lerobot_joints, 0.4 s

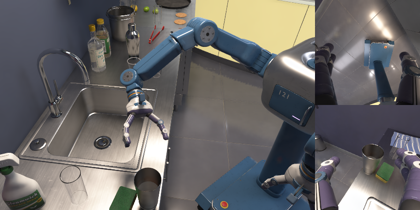R joints 129 21 67 63 -70 -35, 714 -188 208, 35 87 -34, 94 -31 15, 113, tips 0 -66 145, 12 64 147, -12 64 147. L joints 158 0 92 0 -65 90, 546 225 204, 0 0 -100, 0 -100 0, 126, tips 0 75 145, 12 -74 147, -12 -74 147. Torso joints 709. Camera 1025 277 837, -46 -60 -65, -80 60 0
{"right_j1.pos": 129.2, "right_j2.pos": 20.8, "right_j3.pos": 67.1, "right_j4.pos": 63.4, "right_j5.pos": -69.8, "right_j6.pos": -34.7, "right_grip.pos": 90, "right_thumb_x.pos": 0.0, "right_thumb_y.pos": -65.7, "right_thumb_z.pos": 145.5, "right_index_x.pos": 11.5, "right_index_y.pos": 64.5, "right_index_z.pos": 146.7, "right_middle_x.pos": -11.5, "right_middle_y.pos": 64.5, "right_middle_z.pos": 146.7, "left_j1.pos": 158.1, "left_j2.pos": 0.0, "left_j3.pos": 91.8, "left_j4.pos": 0.0, "left_j5.pos": -65.3, "left_j6.pos": 90.0, "left_grip.pos": 100, "left_thumb_x.pos": 0.0, "left_thumb_y.pos": 75.2, "left_thumb_z.pos": 145.4, "left_index_x.pos": 11.5, "left_index_y.pos": -74.1, "left_index_z.pos": 146.5, "left_middle_x.pos": -11.5, "left_middle_y.pos": -74.1, "left_middle_z.pos": 146.5, "t1.pos": 708.8}

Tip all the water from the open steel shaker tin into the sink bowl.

{"right_j1.pos": 125.9, "right_j2.pos": 16.9, "right_j3.pos": 70.9, "right_j4.pos": 78.5, "right_j5.pos": -63.2, "right_j6.pos": -34.4, "right_grip.pos": 83, "right_thumb_x.pos": 0.0, "right_thumb_y.pos": -64.5, "right_thumb_z.pos": 146.1, "right_index_x.pos": 11.5, "right_index_y.pos": 63.8, "right_index_z.pos": 147.2, "right_middle_x.pos": -11.5, "right_middle_y.pos": 63.8, "right_middle_z.pos": 147.2, "left_j1.pos": 158.1, "left_j2.pos": -0.1, "left_j3.pos": 91.8, "left_j4.pos": 0.1, "left_j5.pos": -65.3, "left_j6.pos": 90.0, "left_grip.pos": 100, "left_thumb_x.pos": 0.0, "left_thumb_y.pos": 75.2, "left_thumb_z.pos": 145.4, "left_index_x.pos": 11.5, "left_index_y.pos": -74.1, "left_index_z.pos": 146.5, "left_middle_x.pos": -11.5, "left_middle_y.pos": -74.1, "left_middle_z.pos": 146.5, "t1.pos": 708.8}
